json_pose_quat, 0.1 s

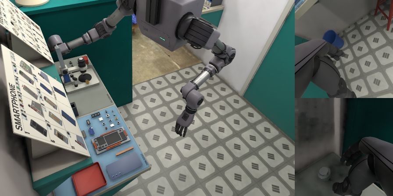R 496 -678 918, 47 10 -88, 19 -98 -1, 50, tips 15 14 124, 23 79 126, 5 79 125, -11 40 66, -27 38 60. L 82 304 826, -33 10 -94, -94 8 34, 96, tips 15 12 123, 26 -105 124, 5 -106 125, -16 -106 122, -40 -102 103. Base. Camera 794 648 1857, -50 -46 -73, -72 69 5
{"right": {"position": [0.496, -0.678, 0.918], "rotation": [0.028, -0.964, -0.093, -0.246], "gripper": 0.050, "thumb": [0.015, 0.014, 0.124], "index": [0.023, 0.079, 0.126], "middle": [0.005, 0.079, 0.125], "ring": [-0.011, 0.040, 0.066], "little": [-0.027, 0.038, 0.060]}, "left": {"position": [0.082, 0.304, 0.826], "rotation": [0.090, 0.663, -0.728, -0.152], "gripper": 0.096, "thumb": [0.015, 0.012, 0.123], "index": [0.026, -0.105, 0.124], "middle": [0.005, -0.106, 0.125], "ring": [-0.016, -0.106, 0.122], "little": [-0.040, -0.102, 0.103]}, "base": [0.000, 0.000, 0.000]}

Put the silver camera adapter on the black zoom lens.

{"right": {"position": [0.531, -0.676, 0.897], "rotation": [0.031, -0.960, -0.115, -0.254], "thumb": [0.015, 0.015, 0.124], "index": [0.023, 0.080, 0.126]}, "left": {"position": [0.082, 0.305, 0.826]}}
